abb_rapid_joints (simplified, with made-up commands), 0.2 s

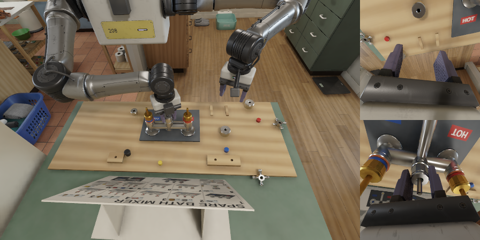R joints 73 -7 -90 90 -107 92 74, 385 166 969, 0 0 -100, -38 93 0, 32. L joints 113 85 -118 130 88 -85 20, 352 399 1049, 0 0 -100, -43 -90 0, 60. Torso joints 388. Base. Camera 816 253 1485, -62 -6 -78, -4 100 -5
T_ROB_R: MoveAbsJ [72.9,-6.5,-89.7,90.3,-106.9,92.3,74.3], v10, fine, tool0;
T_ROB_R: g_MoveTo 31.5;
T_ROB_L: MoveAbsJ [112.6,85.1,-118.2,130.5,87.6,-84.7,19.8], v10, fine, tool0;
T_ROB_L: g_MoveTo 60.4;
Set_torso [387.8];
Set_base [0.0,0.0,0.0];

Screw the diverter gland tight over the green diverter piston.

T_ROB_R: MoveAbsJ [73.0,-6.7,-89.6,90.3,-106.8,92.4,74.9], v10, fine, tool0;
T_ROB_R: g_MoveTo 45.5;
T_ROB_L: g_MoveTo 65.4;
Set_base [-0.1,0.0,0.0];
